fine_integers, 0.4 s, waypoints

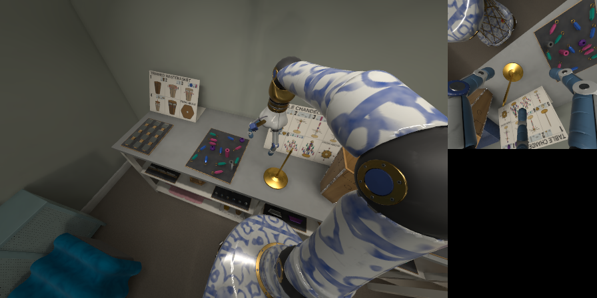R 426 154 1176, 0 -1 -100, 90 43 -1, 102, tips 0 -60 147, 51 29 147, -51 29 147. Base. Head 20 52. Camera 11 177 1609, 58 21 -79, 34 -94 0
42581,15405,117627,-16799,-26534,104,10208,0,-6009,14678,5065,2928,14687,-5064,2932,14686,0,0,0,3480,9083

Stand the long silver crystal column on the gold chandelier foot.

43948,21303,107833,-22732,-21636,-42,7276,0,-4978,14672,3461,1962,14677,-3458,1970,14676,-1,0,0,3475,9083
